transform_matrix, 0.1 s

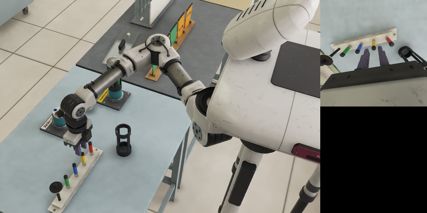R 677 90 121, 0 0 -100, -3 -100 0, 25. Base. Camera 152 759 1205, 23 -66 -72, -93 -37 5
matrix: 0.999 -0.032 -0.001 0.677 -0.032 -0.999 0.004 0.090 -0.001 -0.004 -1.000 0.121; gripper: 0.025
base: 0.000 0.000 0.000

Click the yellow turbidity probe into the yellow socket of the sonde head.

matrix: 1.000 -0.031 0.000 0.676 -0.031 -1.000 0.003 0.090 0.000 -0.004 -1.000 0.100
